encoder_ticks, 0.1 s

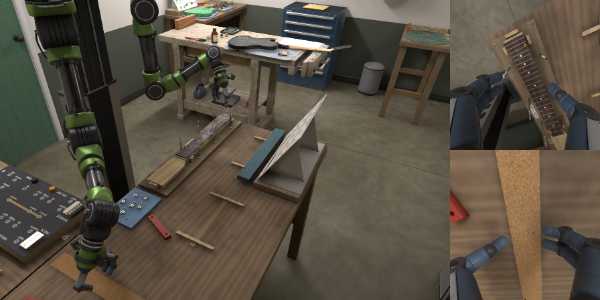R joints 36 25 64 -34 -67 -119, 512 -607 892, 0 0 -100, 0 100 0, 50, tips 0 -34 133, 12 33 135, -12 33 135. L joints 43 -5 127 40 -105 124, 373 400 1036, 0 -1 -100, 87 -50 0, 74, tips 0 46 146, 12 -44 146, -12 -44 147. Torso joints 744. Base. Camera 1113 -940 1787, -38 73 -57, 88 48 2
2460,2331,2774,1657,1289,699,50,0,-34,133,12,33,135,-12,33,135,2541,1993,3493,2501,858,3454,74,0,46,146,12,-44,146,-12,-44,147,744,0,0,2048

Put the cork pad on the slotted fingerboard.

2460,2331,2774,1657,1289,699,53,0,-36,133,12,35,134,-12,34,134,2541,1993,3493,2501,858,3454,74,0,46,146,12,-45,146,-12,-45,147,744,0,0,2048
